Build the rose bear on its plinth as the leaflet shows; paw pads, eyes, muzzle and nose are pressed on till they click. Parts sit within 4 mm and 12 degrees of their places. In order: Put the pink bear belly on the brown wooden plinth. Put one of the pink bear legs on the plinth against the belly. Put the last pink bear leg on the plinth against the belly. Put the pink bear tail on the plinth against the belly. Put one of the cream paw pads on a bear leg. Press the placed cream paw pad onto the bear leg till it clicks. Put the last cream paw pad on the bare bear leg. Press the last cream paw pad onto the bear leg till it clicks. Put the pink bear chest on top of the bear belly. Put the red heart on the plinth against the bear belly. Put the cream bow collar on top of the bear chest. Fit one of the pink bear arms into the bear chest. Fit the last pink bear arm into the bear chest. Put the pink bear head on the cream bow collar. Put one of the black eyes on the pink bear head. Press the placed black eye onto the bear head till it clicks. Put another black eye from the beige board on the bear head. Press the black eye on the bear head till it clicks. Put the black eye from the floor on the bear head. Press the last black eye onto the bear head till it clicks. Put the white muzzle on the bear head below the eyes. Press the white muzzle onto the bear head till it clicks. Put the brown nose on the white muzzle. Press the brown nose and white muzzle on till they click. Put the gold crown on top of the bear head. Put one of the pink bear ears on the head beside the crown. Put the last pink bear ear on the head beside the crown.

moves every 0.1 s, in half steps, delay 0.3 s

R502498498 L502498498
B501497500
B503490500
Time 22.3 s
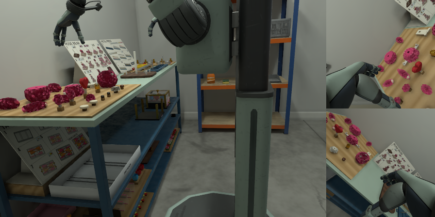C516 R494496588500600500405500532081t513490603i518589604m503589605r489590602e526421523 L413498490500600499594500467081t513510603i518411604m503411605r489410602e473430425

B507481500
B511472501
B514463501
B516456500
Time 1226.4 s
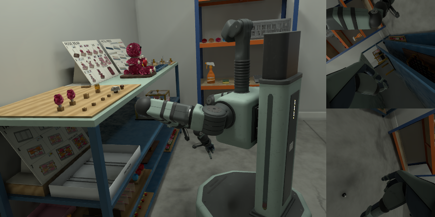C516 R574710643531594484530506595061t512489603i513589604m506536563r492534555e572601611 L500626582414534539460503408000t513466605i514458605m505463556r492465550e476572505

R500538500e500542500 L500538498e500544498
R500542500e500546498 L502540500e500542502
R500540500e500542498 L502540500e500542500
R500534498e500538500 L500536500e497544497
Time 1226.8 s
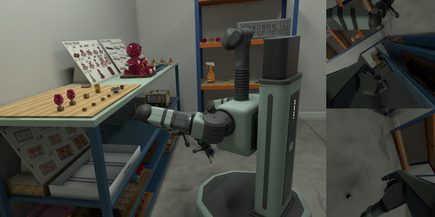C516 R574719643531594484530506595061t512489603i513589604m506536563r492534555e572609611 L500635581414534539460503408000t513466605i514458605m505463556r492465550e476580505

R500534498e500538500 L500536498e497544495
R502538500e500540498 L500538498e500540500
R502538500e500540498 L502538498e500542500
R500530500e500534502 L502532500e491560488
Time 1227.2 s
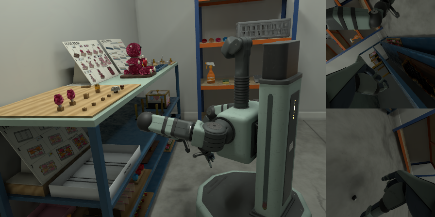C516 R574728643531594484530506595061t512489603i513589604m506536563r492534555e572618611 L500644582414534539460503408000t513466605i514458605m505463556r492465550e476589505

R500518500e501522504 L500518500e487562480
L500506498e494532489
Le500504498
hold
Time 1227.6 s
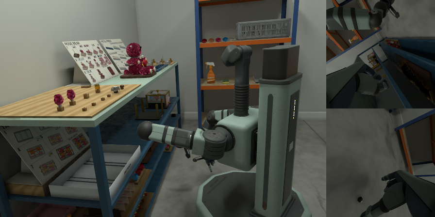C516 R574736643531594484530506595061t512489603i513589604m506536563r492534555e572626611 L500651582414534539460503408000t513466605i514458605m505463556r492465550e475600504

hold
hold
R502502500t500502501i500498501
R502506500t500505501i500495501
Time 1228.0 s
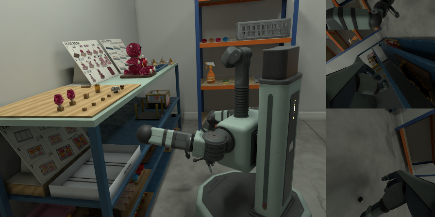C516 R574736643531594484530506595061t512489603i513589604m506536563r492534555e572627612 L500651581414534539460503408000t513466605i514458605m505463556r492465550e474604503

R504508499t500509501i500492501
R505512497t500511501i500490501
R509516494t500510500i500490500
R509520494t500507500i499489500
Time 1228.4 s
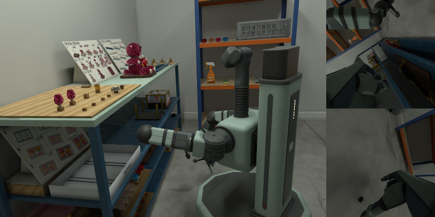C516 R574737643531594484530506595057t513492604i513585605m506536563r492534555e572628611 L500651581414534539460503408000t513466605i514458605m505463556r492465550e474604503

R509522494i499489500
R508522492500498500500t500503498i500489500
R509520494t500506500i500489500
R511520494t500509500i500489500
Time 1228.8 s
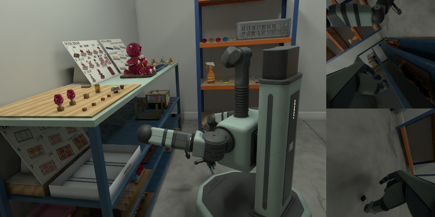C516 R576741642531594484530506595038t513504605i513572605m506536563r492534555e573631611 L500651581414534539460503408000t513466605i514458605m505463556r492465550e474604503

R509520494t500511500i500495500
R509522494t500511500i500496500
R507518494t500510500
R507512494t500502500i501493499m500500499
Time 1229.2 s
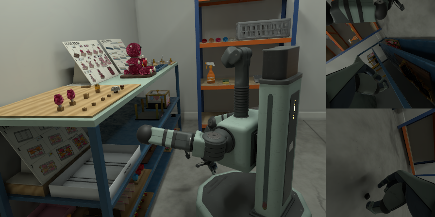C516 R578746640532594484530506595025t513510605i512559605m506536563r492534555e573635610 L500651581414534539460503408000t513466605i514458605m505463556r492465550e474604503

R505508497502498502500i500499500m499500500
R503506497t500501500
R503504497500500500500t500505499i500498499
Rt501512497i501490497m500500498r500500498
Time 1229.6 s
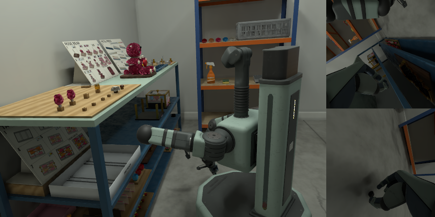C516 R580750639531594484529506595014t513519605i513555605m506536562r492534555e574639608 L500651581414534539460503408000t513466605i514458605m505463556r492465550e474604503

R500500500t500502500i500501500m501500500r500500501
Rt500502500i500499500r500500501
Rt499496502i499507502r500500501
Rt500498501
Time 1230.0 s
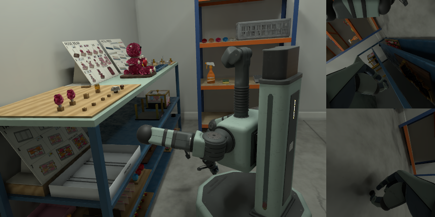C516 R580751639531594485529506596006t513525603i513550604m505536562r492534554e574640608 L500651581414534539460503408000t513466605i514458605m505463556r492465550e474604503

hold
Ri500501500
hold
hold
